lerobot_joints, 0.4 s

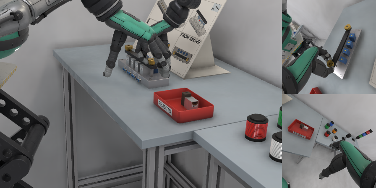R joints 85 73 -65 142 -115 80 -121, 410 -171 187, 0 0 -100, 99 17 0, 96, tips 15 -12 123, 21 106 124, 4 106 125, -13 107 122, -28 104 102. L joints 110 40 -116 82 118 -106 -155, 461 256 83, 0 0 -100, 98 -21 0, 20, tips 16 -29 124, 24 -64 125, 6 -64 125, -10 -43 56, -22 -41 51. Torso joints 218. Camera 410 -1021 466, 1 93 -36, 100 -1 2
{"right_j1.pos": 85.3, "right_j2.pos": 73.2, "right_j3.pos": -65.2, "right_j4.pos": 142.1, "right_j5.pos": -114.7, "right_j6.pos": 80.5, "right_j7.pos": -121.2, "right_grip.pos": 100, "right_thumb_x.pos": 14.9, "right_thumb_y.pos": -12.0, "right_thumb_z.pos": 123.1, "right_index_x.pos": 21.1, "right_index_y.pos": 105.6, "right_index_z.pos": 124.2, "right_middle_x.pos": 4.0, "right_middle_y.pos": 106.3, "right_middle_z.pos": 125.3, "right_ring_x.pos": -12.5, "right_ring_y.pos": 106.7, "right_ring_z.pos": 121.6, "right_little_x.pos": -28.2, "right_little_y.pos": 104.4, "right_little_z.pos": 102.2, "left_j1.pos": 110.5, "left_j2.pos": 40.3, "left_j3.pos": -116.5, "left_j4.pos": 81.6, "left_j5.pos": 117.7, "left_j6.pos": -106.5, "left_j7.pos": -154.8, "left_grip.pos": 21, "left_thumb_x.pos": 16.3, "left_thumb_y.pos": -28.8, "left_thumb_z.pos": 123.9, "left_index_x.pos": 24.0, "left_index_y.pos": -64.1, "left_index_z.pos": 124.6, "left_middle_x.pos": 6.2, "left_middle_y.pos": -63.5, "left_middle_z.pos": 124.7, "left_ring_x.pos": -10.4, "left_ring_y.pos": -43.2, "left_ring_z.pos": 55.9, "left_little_x.pos": -21.8, "left_little_y.pos": -41.5, "left_little_z.pos": 51.1, "t1.pos": 217.9}

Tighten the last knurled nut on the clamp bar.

{"right_j1.pos": 85.2, "right_j2.pos": 73.1, "right_j3.pos": -65.3, "right_j4.pos": 142.1, "right_j5.pos": -114.9, "right_j6.pos": 80.5, "right_j7.pos": -121.2, "right_grip.pos": 100, "right_thumb_x.pos": 14.9, "right_thumb_y.pos": -12.0, "right_thumb_z.pos": 123.1, "right_index_x.pos": 21.1, "right_index_y.pos": 105.6, "right_index_z.pos": 124.3, "right_middle_x.pos": 3.9, "right_middle_y.pos": 106.3, "right_middle_z.pos": 125.3, "right_ring_x.pos": -12.6, "right_ring_y.pos": 106.7, "right_ring_z.pos": 121.6, "right_little_x.pos": -28.2, "right_little_y.pos": 104.3, "right_little_z.pos": 102.2, "left_j1.pos": 111.3, "left_j2.pos": 39.4, "left_j3.pos": -117.5, "left_j4.pos": 83.3, "left_j5.pos": 114.8, "left_j6.pos": -106.9, "left_j7.pos": -160.3, "left_grip.pos": 17, "left_thumb_x.pos": 16.3, "left_thumb_y.pos": -27.8, "left_thumb_z.pos": 123.9, "left_index_x.pos": 23.9, "left_index_y.pos": -65.2, "left_index_z.pos": 124.6, "left_middle_x.pos": 6.2, "left_middle_y.pos": -64.6, "left_middle_z.pos": 124.7, "left_ring_x.pos": -10.8, "left_ring_y.pos": -42.7, "left_ring_z.pos": 56.2, "left_little_x.pos": -21.3, "left_little_y.pos": -41.4, "left_little_z.pos": 51.1, "t1.pos": 218.4}
